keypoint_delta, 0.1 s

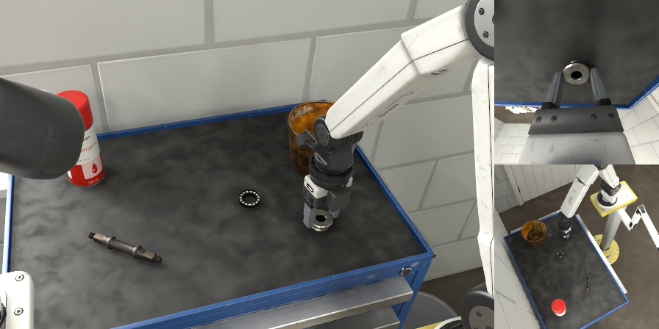R 152 656 593, 0 100 0, 88 0 47, 42. Camera 679, 2 67 74, 100 -3 0

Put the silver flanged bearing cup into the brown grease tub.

R500489501509500504491500496
